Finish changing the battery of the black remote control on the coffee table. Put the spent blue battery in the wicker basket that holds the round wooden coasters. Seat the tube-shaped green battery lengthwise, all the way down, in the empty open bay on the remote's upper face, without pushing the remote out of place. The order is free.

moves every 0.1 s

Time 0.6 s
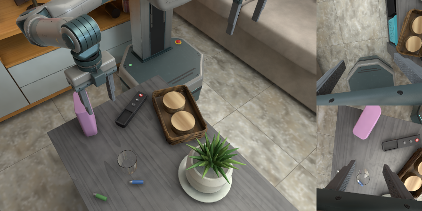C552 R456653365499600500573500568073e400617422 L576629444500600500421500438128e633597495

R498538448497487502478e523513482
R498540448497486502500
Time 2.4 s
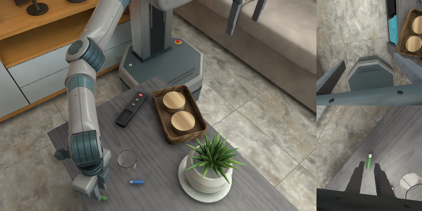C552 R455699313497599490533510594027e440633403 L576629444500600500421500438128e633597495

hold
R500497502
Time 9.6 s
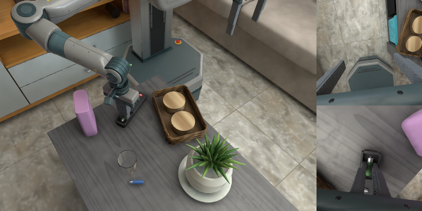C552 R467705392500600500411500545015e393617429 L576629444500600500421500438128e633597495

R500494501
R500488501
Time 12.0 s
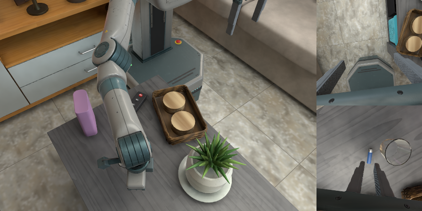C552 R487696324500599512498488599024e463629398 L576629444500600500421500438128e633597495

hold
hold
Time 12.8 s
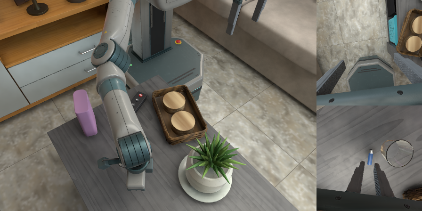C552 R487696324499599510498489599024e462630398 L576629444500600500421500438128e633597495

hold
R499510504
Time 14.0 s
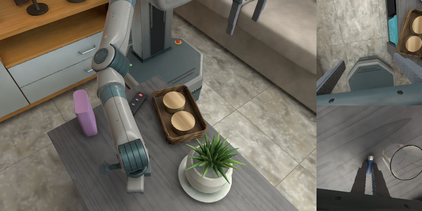C552 R486708326499599510496489599013e461636400 L576629444500600500421500438128e633597495

hold
hold
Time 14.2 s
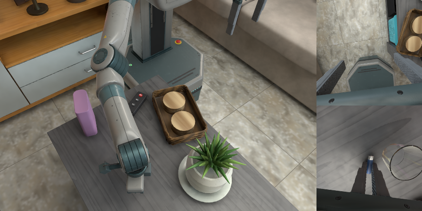C552 R486708326499599510496490599013e460637400 L576629444500600500421500438128e633597495

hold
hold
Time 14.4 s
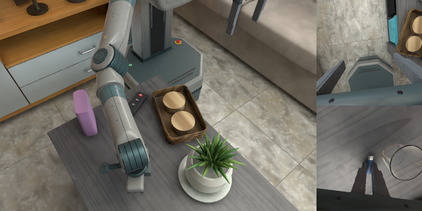C552 R486708326499599510496490599013e460637400 L576629444500600500421500438128e633597495

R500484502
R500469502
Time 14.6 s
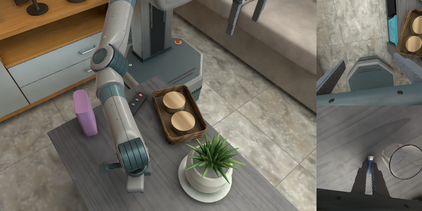C552 R486706326499599510496490599013e460636400 L576629444500600500421500438128e633597495

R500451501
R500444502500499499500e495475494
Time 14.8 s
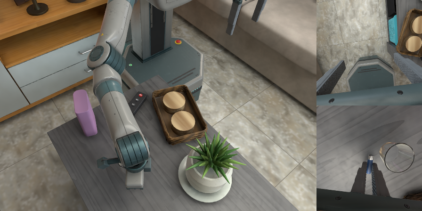C552 R486698326499600510496490599014e458634400 L576629444500600500421500438128e633597495

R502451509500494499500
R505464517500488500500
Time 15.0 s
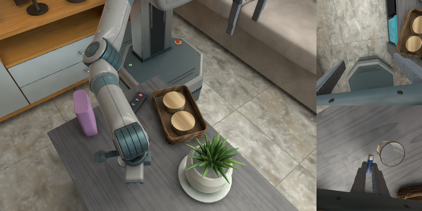C552 R486689327499600509493491599014e455630399 L576629444500600500421500438128e633597495

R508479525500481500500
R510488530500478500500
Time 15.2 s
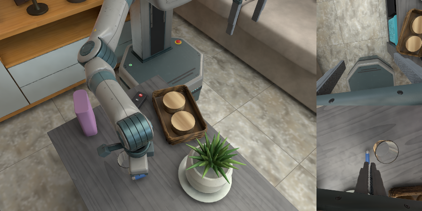C552 R487686331498600509481491598000e451630400 L576629444500600500421500438128e633597495

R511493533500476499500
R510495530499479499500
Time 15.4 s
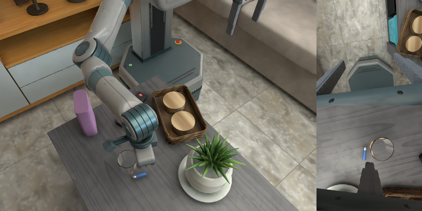C552 R489685336497600508468492594000e446632401 L576629444500600500421500438128e633597495

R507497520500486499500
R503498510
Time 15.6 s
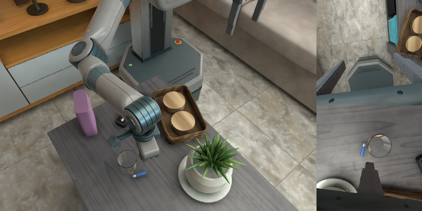C552 R490685340497600507460492591000e443633402 L576629444500600500421500438128e633597495

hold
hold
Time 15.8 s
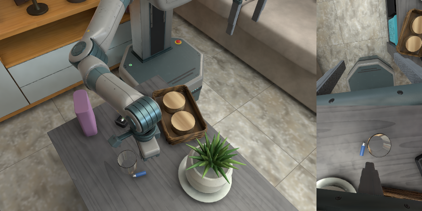C552 R490685340497600507460492591000e443633402 L576629444500600500421500438128e633597495

R501500500499500500522
R503506492498502500500
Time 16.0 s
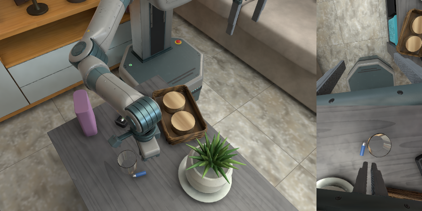C552 R490685340497600507460492591022e443633402 L576629444500600500421500438128e633597495

R506514484496503501500
R506526484495504501500
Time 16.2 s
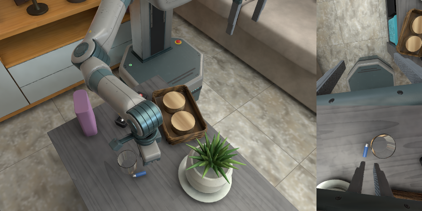C552 R492688336497600505462494592022e445634402 L576629444500600500421500438128e633597495

R504536488494504501500
R499540495494504501500
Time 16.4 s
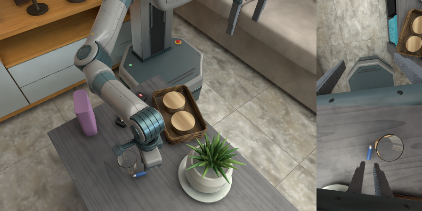C552 R492695334496600502464497593022e446636402 L576629444500600500421500438128e633597495

R496539499495504501500
R495532501
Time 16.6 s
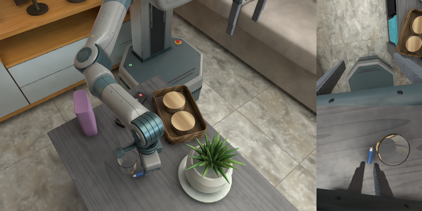C552 R491702334496600499466499594022e445639403 L576629444500600500421500438128e633597495

R496525501
R497517501
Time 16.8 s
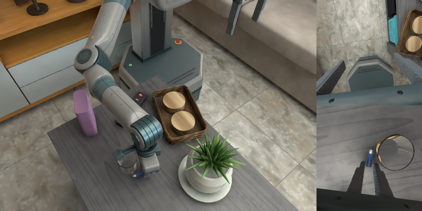C552 R491706334495600499467500594022e444641404 L576629444500600500421500438128e633597495

R499511501
hold
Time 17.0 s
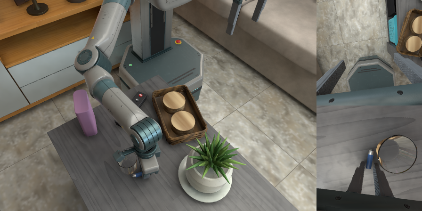C552 R490708334495600499467500594022e444642405 L576629444500600500421500438128e633597495

hold
R500499501
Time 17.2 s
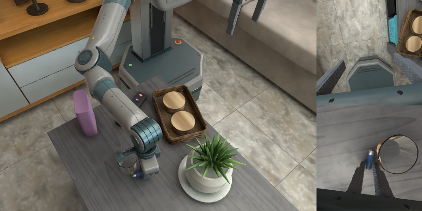C552 R490708334495600499467500594022e444643405 L576629444500600500421500438128e633597495

R500499501499500500478
hold
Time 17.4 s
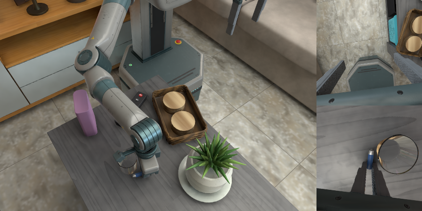C552 R490708334495600498467500594013e444643405 L576629444500600500421500438128e633597495

hold
hold
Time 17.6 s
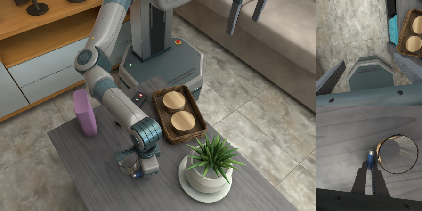C552 R490708334496600498467500594013e444643405 L576629444500600500421500438128e633597495

hold
hold
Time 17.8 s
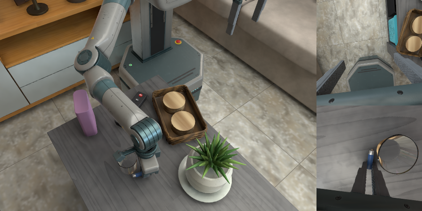C552 R490708334496600498467500594013e444643405 L576629444500600500421500438128e633597495

R504487502
R508475504
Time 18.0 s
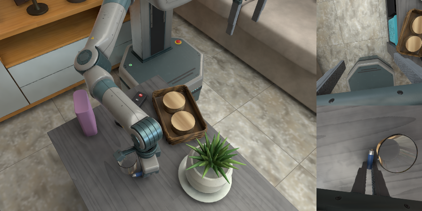C552 R491707334496600498467500594013e444643405 L576629444500600500421500438128e633597495

R517462512
R524456523
